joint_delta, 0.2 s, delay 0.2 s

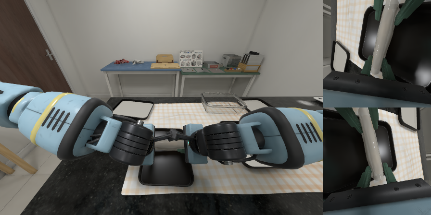R joints 126 39 -99 132 -125 70 6, 475 -73 40, 54 28 -79, 82 1 57, 34. L joints 137 23 -106 127 61 -76 19, 472 37 44, 57 -11 -81, -82 -1 -58, 26. Torso joints 379. Base. Head 0 35. Camera 212 0 398, 82 0 -57, 0 -100 0

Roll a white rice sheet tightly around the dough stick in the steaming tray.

R500500500500500500500494 L500500500500500500500499 B500500500
